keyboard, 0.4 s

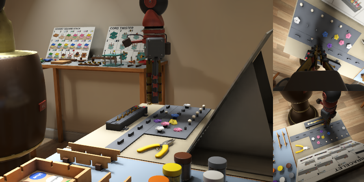R 50 220 953, 0 100 0, 6 0 -100, 6. Camera 287, 0 21 98, 100 2 0

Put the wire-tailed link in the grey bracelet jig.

> a29 s23 e37 x6
